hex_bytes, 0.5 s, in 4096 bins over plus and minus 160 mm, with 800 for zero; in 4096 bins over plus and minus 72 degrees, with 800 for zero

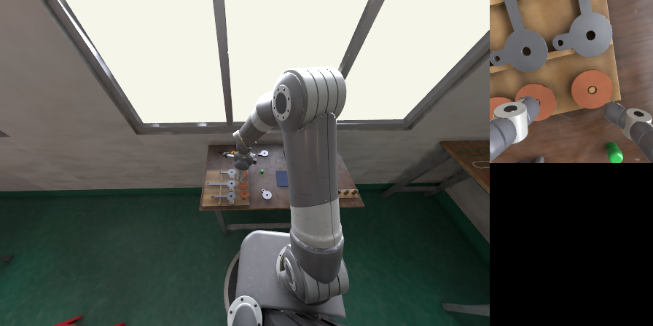R -11 761 492, -4 100 4, 26 -3 97, 64, tips 0 -45 176, 30 124 157, 0 43 178, -30 124 157. Base. Camera 1595, 0 81 59, 100 0 0

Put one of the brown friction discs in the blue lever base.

8418E58617E67BFA3192A800800800800800800800800800800800800800800800
